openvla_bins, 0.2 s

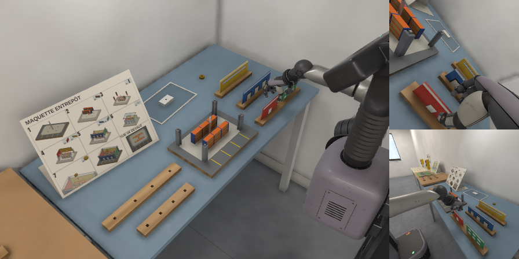R 315 -129 1533, 1 72 69, -76 -44 47, 24, tips 13 14 104, 13 65 105, 5 36 62, -9 34 55. Base. Camera 1809, -1 -72 -69

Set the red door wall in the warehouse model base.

127 128 128 128 128 128 75 128 128 128 128 128 128 128 128 128 128 128 128 128 128 128
